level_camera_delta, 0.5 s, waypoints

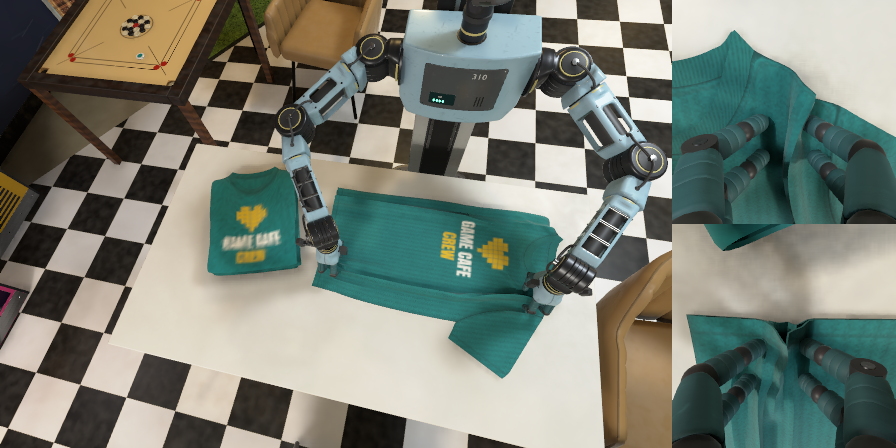R -112 1048 361, 0 100 0, 21 0 98, 28, tips 18 -23 131, 19 21 131, -19 21 131, -19 -34 131. L 442 1048 239, 0 100 0, -21 0 -98, 27, tips 18 22 131, 19 -21 131, -19 -22 131, -19 31 131. Base. Camera 1064, -9 91 42, 100 10 0

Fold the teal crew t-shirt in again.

R500503500501500500484t500510500i500493500m500493500r500499500 L500504499500500500485t500491500i500508500m500509500r500501500 B500500500
